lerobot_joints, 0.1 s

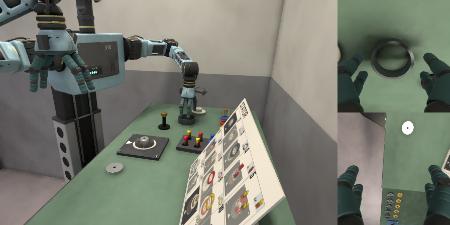R joints 107 78 -73 123 113 -115 23, 341 -303 321, 0 0 -100, 88 47 0, 112, tips 19 -66 131, 19 66 131, -19 66 131, -19 -66 131. L joints 81 87 -99 127 79 -76 143, 350 336 61, -1 0 -100, 20 -98 0, 97, tips 19 57 131, 19 -57 131, -19 -56 131, -19 57 131. Torso joints 732. Base. Camera 867 -594 451, -53 77 -35, 82 57 0
{"right_j1.pos": 106.9, "right_j2.pos": 77.6, "right_j3.pos": -73.1, "right_j4.pos": 123.2, "right_j5.pos": 112.8, "right_j6.pos": -115.2, "right_j7.pos": 23.2, "right_grip.pos": 100, "right_thumb_x.pos": 18.6, "right_thumb_y.pos": -65.9, "right_thumb_z.pos": 131.1, "right_index_x.pos": 18.6, "right_index_y.pos": 65.8, "right_index_z.pos": 131.2, "right_middle_x.pos": -18.6, "right_middle_y.pos": 65.8, "right_middle_z.pos": 131.2, "right_ring_x.pos": -18.6, "right_ring_y.pos": -65.8, "right_ring_z.pos": 131.2, "left_j1.pos": 81.5, "left_j2.pos": 87.3, "left_j3.pos": -99.2, "left_j4.pos": 127.0, "left_j5.pos": 78.9, "left_j6.pos": -76.4, "left_j7.pos": 142.6, "left_grip.pos": 87, "left_thumb_x.pos": 19.0, "left_thumb_y.pos": 56.9, "left_thumb_z.pos": 131.1, "left_index_x.pos": 18.6, "left_index_y.pos": -56.6, "left_index_z.pos": 131.1, "left_middle_x.pos": -18.6, "left_middle_y.pos": -56.3, "left_middle_z.pos": 131.2, "left_ring_x.pos": -18.6, "left_ring_y.pos": 56.9, "left_ring_z.pos": 130.9, "t1.pos": 731.6, "forward.pos": 0.0, "left.pos": 0.0, "turn_left.pos": 0.0}

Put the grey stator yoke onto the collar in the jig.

{"right_j1.pos": 106.9, "right_j2.pos": 77.6, "right_j3.pos": -73.1, "right_j4.pos": 123.2, "right_j5.pos": 112.8, "right_j6.pos": -115.1, "right_j7.pos": 23.2, "right_grip.pos": 100, "right_thumb_x.pos": 18.6, "right_thumb_y.pos": -65.8, "right_thumb_z.pos": 131.2, "right_index_x.pos": 18.6, "right_index_y.pos": 65.7, "right_index_z.pos": 131.2, "right_middle_x.pos": -18.6, "right_middle_y.pos": 65.7, "right_middle_z.pos": 131.2, "right_ring_x.pos": -18.6, "right_ring_y.pos": -65.7, "right_ring_z.pos": 131.2, "left_j1.pos": 80.0, "left_j2.pos": 87.5, "left_j3.pos": -100.3, "left_j4.pos": 127.0, "left_j5.pos": 77.3, "left_j6.pos": -74.4, "left_j7.pos": 142.8, "left_grip.pos": 87, "left_thumb_x.pos": 19.0, "left_thumb_y.pos": 56.7, "left_thumb_z.pos": 131.1, "left_index_x.pos": 18.6, "left_index_y.pos": -56.5, "left_index_z.pos": 131.0, "left_middle_x.pos": -18.6, "left_middle_y.pos": -56.3, "left_middle_z.pos": 131.1, "left_ring_x.pos": -18.6, "left_ring_y.pos": 56.8, "left_ring_z.pos": 130.8, "t1.pos": 731.6, "forward.pos": 0.1, "left.pos": 0.0, "turn_left.pos": 0.0}
